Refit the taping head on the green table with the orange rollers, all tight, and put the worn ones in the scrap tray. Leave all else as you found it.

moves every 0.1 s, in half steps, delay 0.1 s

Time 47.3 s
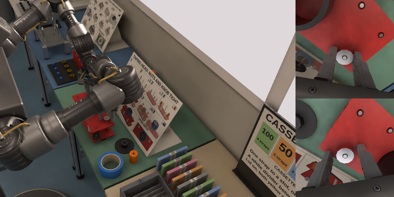C541 R466743487500600500402500519028e489649435 L442743528499600500414500551027e407636563

hold
hold
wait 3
R501500498500454500500 L501502498500452500500
R501500498500408500500e491478504 L501502498500406500500e500508504
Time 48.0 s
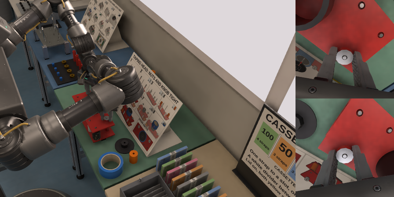C541 R466743487500600500401500511026e489649435 L442743528499600500410500544027e407636563

R501500498500376500500 L500502500501376498500
R501498498500374500500 L500502500500374500500
R501498498501372498500e485474505 L500502500500372500500e498512508
R501498498501374498500 L500502500500370500500
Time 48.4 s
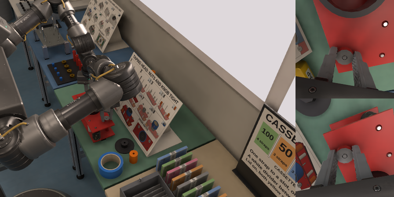C541 R466743487500600500424500435026e486644436 L442743528500600500406500465027e407638565

R501498498501374498500 L500502500500372500500
R501498498501374498500e485476505 L498502499500372500500
R501498498501372498500 L498502499500372500500
R501498498501374498500 L498502499500372500500e500510504
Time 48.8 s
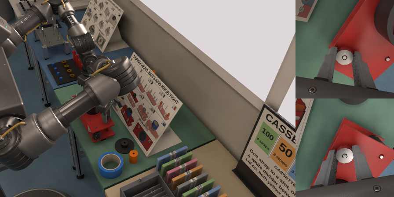C541 R466743487500600500486500401026e484640437 L443743528500600500455500411027e407641566

R501498498501374498500e482474508 L498502499500372500500
R501498498501374498500 L498502499500370500500
R501498498501372498500 L498502499500370500500
R501498498500374500500e479476509 L498502499500374500500
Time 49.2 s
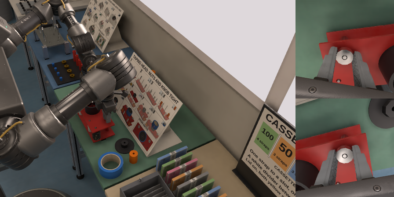C541 R466743487500600500564500423026e481635438 L443743528500600500537500407027e406643568

R501498498500374500500 L497502498499374502500
R501498498500376500500e485484505 L498502496499372502500e501510503
R501498498500376500500e495494501 L498502496499372502500
R501498498500376500500 L498502496499372502500
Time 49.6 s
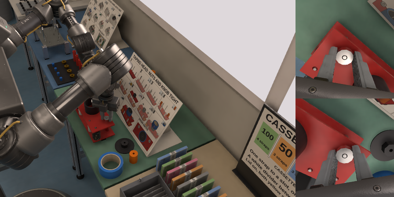C541 R466743487500600500600500506026e478632440 L442743528500600500597500474027e406645568

R501498498501374498500e501500498 L499502497499372502500
R501498498501374498500 L499500497499372502500
R501498498501374498500e506504497 L499500497500372500500e500512504
R503498499501374498500 L500500496500372500500
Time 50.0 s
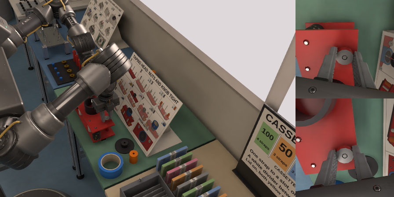C541 R466743487500600500570500571026e478632440 L442743528500600500589500546027e406647570

R503498499500374500500e504502498 L500502496500372500500
R503498499500376500500e500500500 L502502497500372500500e500510504
R503498499500374500500 L501502498498372499500
R503498499501382498515 L501502498500380500514
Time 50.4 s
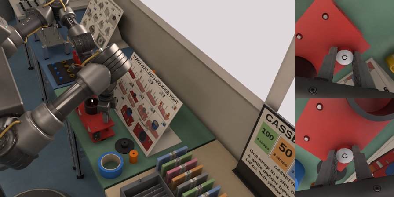C541 R466743487500600500495500600026e478632440 L442742528500600500524500597027e406649570

R503498499501418498510 L501502498500416500509
R503498499500468500500 L501502498500466500500
R500500500499538502500 L503502499498536499500e498494499
R500502500500594500500 L503502499498594499500
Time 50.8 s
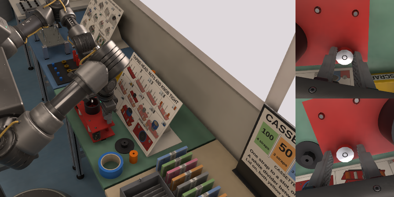C541 R466742487500600500454500589036e476631440 L442742528499600500480500598027e406650571

R500502500500626500500 L502500501500626500500
R498500499500634500500 L500498500500634500500e501486494
R498498499502636501500 L498498499500636500500
R500498500500636500500e517518491 L498500499500636500500
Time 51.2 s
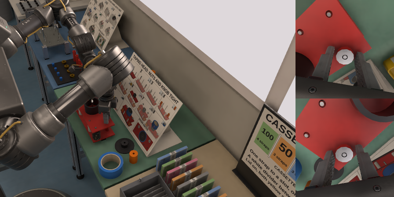C541 R466743487500600500532500595036e481635438 L442743528499600500557501582036e406648570

R500500500500636500500 L500500500500636500500
R500500500500634500500 L502500501500636500500e501486494
R500500500500636500500 L500500500500636500500
R500500500500636500500 L500500500500636500500
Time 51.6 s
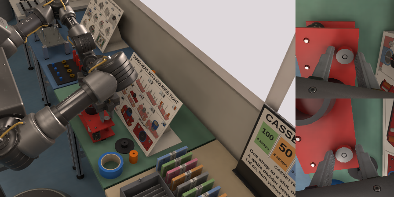C541 R466742487500600500594500535036e484640437 L442743528499600500600501507036e407646569

R500502500500636500500 L498498499498636499500e499486495
R498500499500634500500 L500498500498634499500
R498500499500634500500e512522495 L500500500500634500500
R500500500500634500500 L500500500500634500500
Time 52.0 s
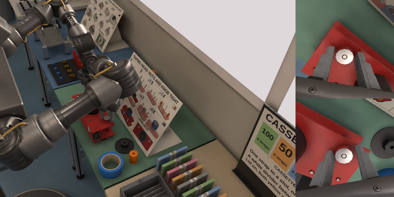C541 R466742486500600500586500448036e487645435 L442743528500600500568500426036e407643568

R500502500500636500500 L500500500500636500500e500484493
R500500500500636500500 L500498500498636499500
R498500499500636500500e507520500 L498500499500636500500
R500500500500634500500e505512499 L498500499500636500500
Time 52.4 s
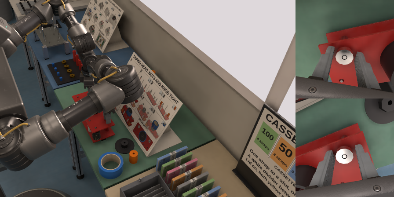C541 R466743487500600500513500401036e489650435 L442743528500600500484500401036e407641566

R500500500500634500500e500498500 L500500500500634500500
R500500500500634500500 L500500500498634499500
R500498500500636500500e500500500 L500500500498636499500
R498500499499636502500e496494502 L500500500500636500500
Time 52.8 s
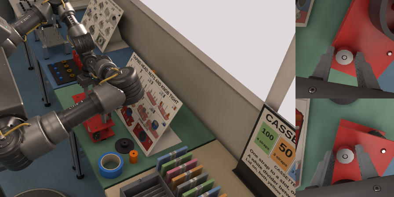C541 R466743487500600500431501428036e489651435 L442743528500600500413500450036e407639565

R500498500501636503500 L500500500500634500500
R498500499500634500500e500500500 L501498498500634500500e502484488
R500500500500636500500e500500500 L500500500500636500500
R500500500500628500500 L500500500500628500500
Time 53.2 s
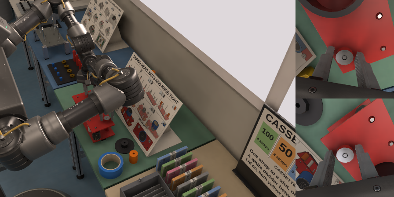C541 R466743487500600500400500509036e489650435 L442743528500600500407500537036e407636563

R500500500500584500500 L498500499500584500500
R500500500500538500500 L500500500500538500500
hold
L500500500
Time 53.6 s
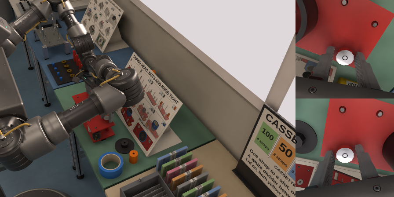C541 R466743487500600500417500555036e490651435 L442743528500600500436500577036e407635562

L498498499500500500500
R500500500500474500464 L498498499500474500464
R500500500500426500500e495484501 L500498500500426500500
R500500500500386500500 L500500500500386500500
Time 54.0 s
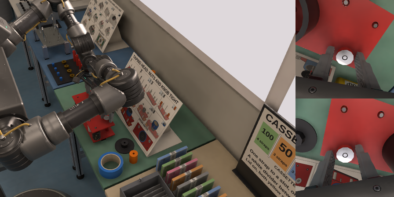C541 R466743487500600500404500528028e489650435 L442743528500600500416500554027e407636563

R498500499500370500500e489470503 L500500500500370500500e499510506
R499500497500366500500 L500500500500366500500
R501500498500366500500 L500500500500366500500
R501500498501366498500e485474505 L500500500500366500500e498512508
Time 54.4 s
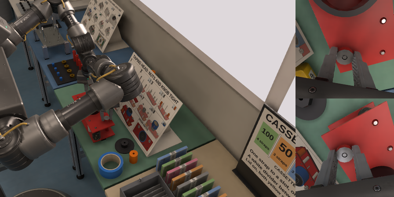C541 R466742487499600501417500444026e487646436 L442743528500600500405500470026e407638564

R501500498501364498500 L500500500500364500500
R503500499501366498500 L498500499500364500500
R504500498501366498500e484474507 L498500499500364500500e498510508
R503500499501366498500 L498500499500364500500
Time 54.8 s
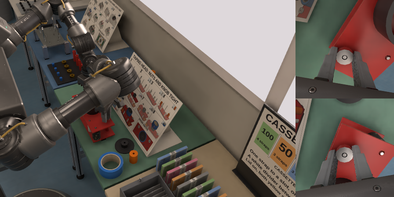C541 R465742487499600500480500402026e485641437 L442742528500600500454500411026e407640566

R504500500501366498500 L498500499500366500500
R504500500501364498500 L498500499500366500500e499512506
R504500500501364498500 L498500499500366500500
R504500500503366499500e479472509 L499500497500366500500
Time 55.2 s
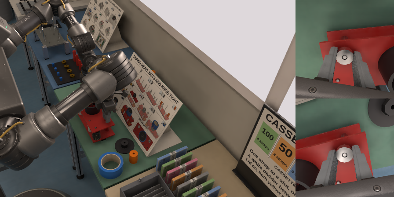C541 R465742486499600499565500424026e481636438 L442742528500600500540500408026e406643567

R503500502503368499500 L499500497500366500500
R503500502503368499500 L499500497500366500500e501510503
R503500502503366499500e493492500 L499500497500366500500
R502500501503364499500 L499500497499366502500
